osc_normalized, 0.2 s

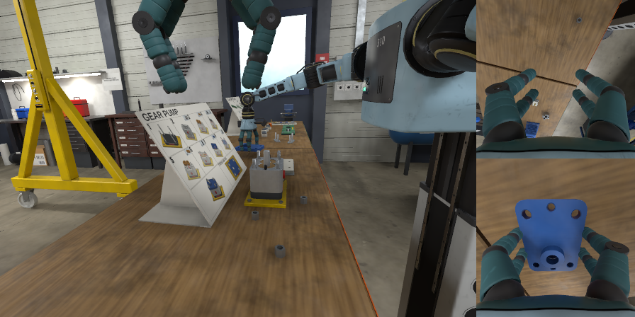R 498 -462 45, 0 0 -100, 22 98 0, 81, tips 19 -54 132, 19 44 131, -19 44 132, -19 -54 132. L 380 374 310, 0 0 -100, -96 -27 0, 57, tips 18 37 131, 19 -36 131, -19 -37 131, -19 37 131. Base. Camera 305 603 294, 22 -94 -27, -98 -22 -5

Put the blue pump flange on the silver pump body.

[-0.070, 0.239, 0.104, 0.001, -0.003, 0.234, -0.19, 0.000, 0.000, 0.000, 0.000, 0.000, 0.000, 0.000, 0.000, 0.000, 0.000, 0.000, 0.000, 0.000, 0.000, 0.000, 0.000, 0.000, 0.000, -0.04, 0.000, 0.000, 0.000, 0.000, 0.000, 0.000, 0.000, 0.000, 0.000, 0.000, 0.000, 0.000, 0.000, 0.000, 0.000]
